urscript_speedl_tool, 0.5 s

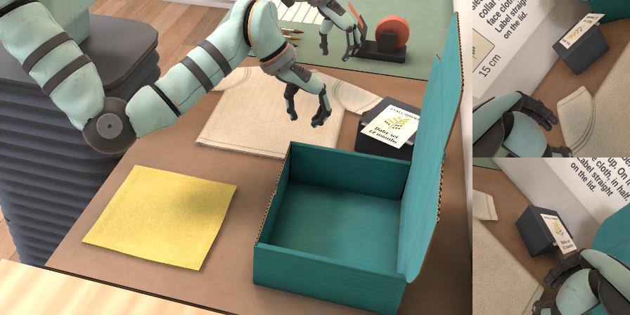R 125 557 802, -1 100 0, 96 1 -29, 25, tips 13 21 104, 18 59 105, 3 60 105. L 218 555 1043, -1 100 0, -88 -1 48, 33, tips 13 -17 105, 18 -62 106, 4 -63 106. Base. Camera 642, 0 63 78, 100 0 0

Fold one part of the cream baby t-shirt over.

speedl(in_tool([-0.011, 0.054, 0.054, 0.00, 0.00, 0.00]), a=5) # right
rq_move(163) # right
set_thumb([0.000, 0.000, 0.000]) # right
set_index([0.000, 0.000, 0.000]) # right
set_middle([0.000, 0.000, 0.000]) # right
speedl(in_tool([0.042, -0.101, 0.048, 0.01, 0.00, 0.14]), a=5) # left
rq_move(148) # left
set_thumb([0.000, 0.000, 0.000]) # left
set_index([0.000, 0.000, 0.000]) # left
set_middle([0.000, 0.000, 0.000]) # left
set_base([0.000, 0.000, 0.000])
